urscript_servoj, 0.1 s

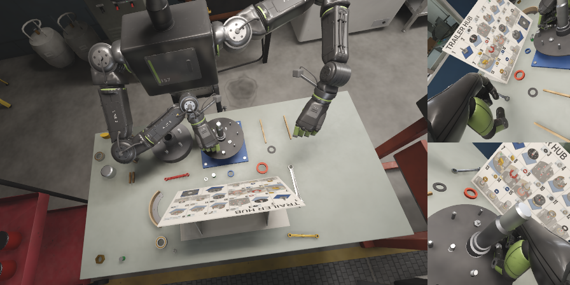R joints 52 8 -90 128 17 -105 86, 283 81 923, -1 5 -100, 95 31 1, 2, tips 16 35 106, 19 59 107, 6 43 70, -10 40 62, -22 40 56. L joints 54 111 -68 122 118 -42 -41, 318 404 1014, 1 1 -100, -76 65 0, 8, tips 18 -30 106, 18 -63 108, 7 -43 74, -10 -40 66, -22 -39 60. Torso joints 474. Base. Camera 646 126 1761, -41 -5 -91, 13 98 -11
servoj([0.9085, 0.1350, -1.5691, 2.2260, 0.2913, -1.8395, 1.4997]) # right
rq_move(250) # right
set_thumb([0.016, 0.035, 0.106]) # right
set_index([0.019, 0.059, 0.107]) # right
set_middle([0.006, 0.043, 0.070]) # right
set_ring([-0.010, 0.040, 0.062]) # right
set_little([-0.022, 0.040, 0.056]) # right
servoj([0.9451, 1.9302, -1.1906, 2.1261, 2.0525, -0.7323, -0.7127]) # left
rq_move(234) # left
set_thumb([0.018, -0.030, 0.106]) # left
set_index([0.018, -0.063, 0.108]) # left
set_middle([0.007, -0.043, 0.074]) # left
set_ring([-0.010, -0.040, 0.066]) # left
set_little([-0.022, -0.039, 0.060]) # left
set_torso([0.474])
set_base([0.000, 0.000, 0.0000])

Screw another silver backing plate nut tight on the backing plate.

servoj([0.9913, 0.2259, -1.5909, 2.2498, 0.3935, -1.5989, 1.3017]) # right
rq_move(239) # right
set_thumb([0.017, 0.031, 0.107]) # right
set_index([0.018, 0.062, 0.107]) # right
set_middle([0.006, 0.044, 0.071]) # right
set_ring([-0.010, 0.040, 0.063]) # right
set_little([-0.021, 0.039, 0.056]) # right
servoj([0.9449, 1.9309, -1.1856, 2.1294, 2.0499, -0.7348, -0.7063]) # left
rq_move(235) # left
set_thumb([0.018, -0.031, 0.106]) # left
set_index([0.018, -0.063, 0.107]) # left
set_little([-0.021, -0.039, 0.059]) # left
set_torso([0.473])
set_base([0.000, 0.000, 0.0004])
